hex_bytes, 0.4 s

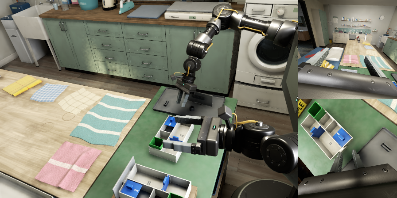R 80 790 969, -33 90 -28, -51 8 86, 30. L 16 469 458, -94 7 33, 34 18 92, 110. Base. Camera 1769, -7 61 79, 99 11 0

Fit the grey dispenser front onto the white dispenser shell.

63689C6A46B774DB3EBA1800800800800800800000800800800
